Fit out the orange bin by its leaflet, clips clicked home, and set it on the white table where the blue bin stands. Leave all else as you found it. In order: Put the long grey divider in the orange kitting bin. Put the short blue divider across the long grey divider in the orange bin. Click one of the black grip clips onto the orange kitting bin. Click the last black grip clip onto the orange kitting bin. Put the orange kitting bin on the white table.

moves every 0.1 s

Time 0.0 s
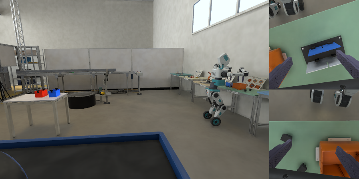C511 R999610972500600500507500600128e999562906 L999610999499600500506500600128e999527999

hold
B501500506
B503500521
B505500536
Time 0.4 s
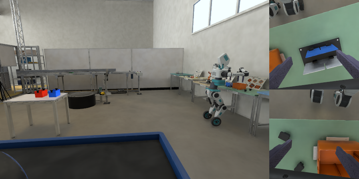C511 R999610976500600500503500600128e999562908 L999610999499600500502500600128e999527999

L500501502 B506500541
R500500501 B505500533
B503500516
R500500499 L500499498
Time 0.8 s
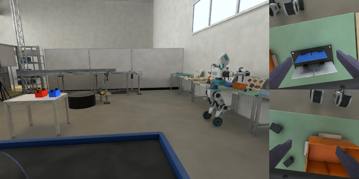C511 R999610985500600500495500600128e999562916 L999610999499600500494500600128e990527999

hold
hold
hold
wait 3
L501500501500501499500
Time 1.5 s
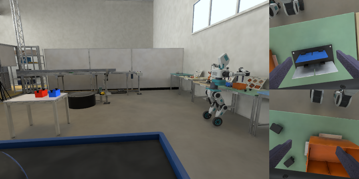C511 R999610984500600500496500600128e999562915 L999610999499600500495500600128e991527999

L503501503500502498500
L505502505500504497500
L507502508501505496500e496499501
L509503510501507495500e494497501
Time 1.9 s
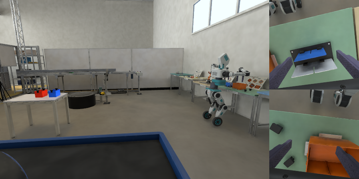C511 R999610984500600500496500600128e999562915 L999610999504600500500500600128e990528999

L511503511501509493500e492498503
L513503514502511492500e491500505
L514503516503513491500e490501505
L515503517503515490500e488501506
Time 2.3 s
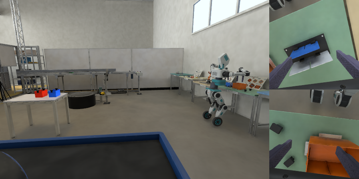C511 R999610984500600500496500600128e999562915 L999612999515599501517496599128e986527999

L516503518504517489500e487501506
L517502518506518488500e487502506
L517502518507520487500e485503507
L517501518508522487500e484504508
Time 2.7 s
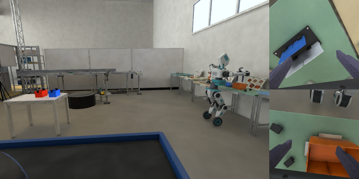C511 R999610984500600500496500600128e999562915 L999613999533594502542483589128e980528999

L516500517509524486500e484505508
L515500515511526486500e483506508
L514499512513527485500e483507508
L513498509514528484500e482509508
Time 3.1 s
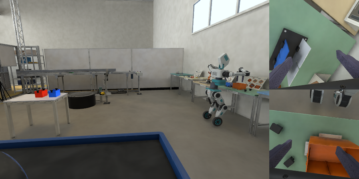C511 R999610984500600500496500600128e999562915 L999613999553585500566459563128e973531999

L512497505515530483500e482510508
L511496500517531481500e483512508
L510492495519531478500e482514508
L510485490521532474500e481519509
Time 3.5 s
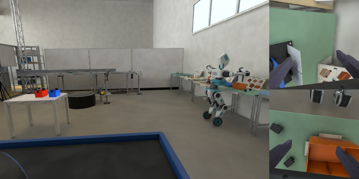C511 R999610984500600500496500600128e999562915 L999611999573567489568428514128e965537999

L512475486522532469500e479526511
L513465483521529465500
L511459481517525464500
L508457479512521466500e491537508
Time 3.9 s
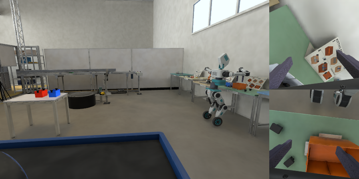C511 R999610984500600500496500600128e999562915 L999597999590531468520408466128e957549999

L505458477509519469500e499539506
L501463473508518472500e504539505
L496472468508519475500
L492479461509521477500
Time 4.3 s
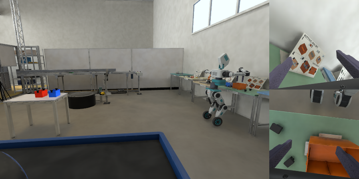C511 R999610984500600500496500600128e999562915 L999580999583498444468416456128e959565999

L488490457511522480500e519530499
L485498453513523482500e526526496
L482506450516525484500e528520495
L481517451518525486500e531517493
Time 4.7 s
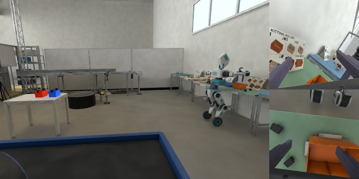C511 R999610984500600500496500600128e999562915 L999579999556492417432439460128e969577999

L481523455519524488500e534513491
L481530460521524490500e534508490
L483534467524523492500e534503489
L486537475526521493500e534498488
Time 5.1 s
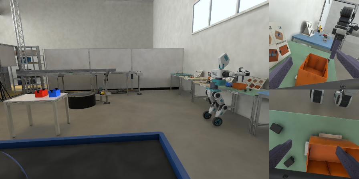C511 R999610984500600500496500600128e999562915 L999592999523515404411463473128e984581999

L489539484527520494500e533494487
L493538493528518495500e533489486
L498535502529515496500
L502530510529513496500
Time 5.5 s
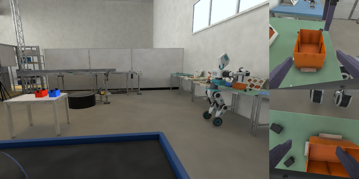C511 R999610984500600500496500600128e999562915 L999608999500553415403479487128e999577999

L506525517529511496500
L509520522528508497500
L511513526527506497500
L512507528526504497500
